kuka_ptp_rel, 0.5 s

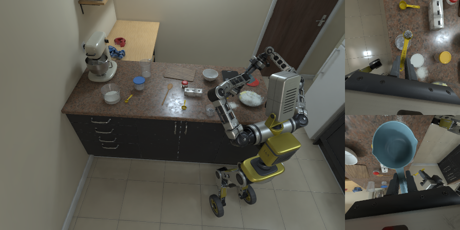R joints 113 32 -81 61 -54 95 -47, 521 -123 325, 2 57 -82, -100 4 0, 19. L joints 131 18 -107 99 108 -94 -59, 432 90 225, 27 29 -92, 74 -67 1, 13. Torso joints 401. Base. Camera -450 852 1213, 62 -24 -74, -33 -94 3

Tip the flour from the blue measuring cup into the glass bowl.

R: PTP_REL {A1 0.00, A2 -0.02, A3 -0.01, A4 -0.15, A5 -0.01, A6 0.07, A7 -0.11}
R: GRIP(0.3)
L: GRIP(0.2)
